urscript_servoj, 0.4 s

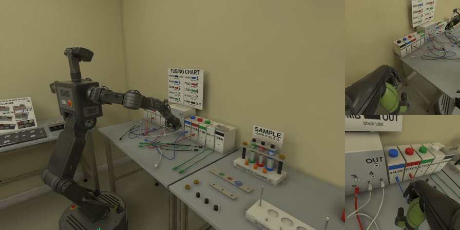R joints 65 97 -84 106 66 -42 87, 421 -504 958, 24 40 -88, 58 -79 -21, 17, tips 17 24 106, 17 70 108, 6 43 74, -10 40 66, -21 39 60. L joints 67 82 -63 89 125 -72 -24, 424 376 1069, -25 -36 -90, -82 57 0, 17, tips 17 -25 106, 17 -70 108, 6 -43 74, -10 -41 66, -21 -39 60. Torso joints 473. Base. Camera -628 -1280 1445, 77 57 -28, 59 -81 -1
servoj([1.1352, 1.6889, -1.4607, 1.8575, 1.1512, -0.7380, 1.5252]) # right
rq_move(210) # right
set_thumb([0.017, 0.024, 0.106]) # right
set_index([0.017, 0.070, 0.108]) # right
set_middle([0.006, 0.043, 0.074]) # right
set_ring([-0.010, 0.040, 0.066]) # right
set_little([-0.021, 0.039, 0.060]) # right
servoj([1.1756, 1.4297, -1.0965, 1.5608, 2.1895, -1.2606, -0.4236]) # left
rq_move(210) # left
set_thumb([0.017, -0.025, 0.106]) # left
set_index([0.017, -0.070, 0.108]) # left
set_middle([0.006, -0.043, 0.074]) # left
set_ring([-0.010, -0.041, 0.066]) # left
set_little([-0.021, -0.039, 0.060]) # left
set_torso([0.473])
set_base([0.000, 0.000, 0.0000])

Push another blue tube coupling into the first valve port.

servoj([1.1693, 1.7704, -1.5608, 1.9066, 1.3728, -0.5151, 0.9764]) # right
rq_move(209) # right
set_little([-0.021, 0.039, 0.059]) # right
servoj([1.1772, 1.4295, -1.0956, 1.5607, 2.1889, -1.2623, -0.4221]) # left
rq_move(209) # left
set_thumb([0.017, -0.024, 0.107]) # left
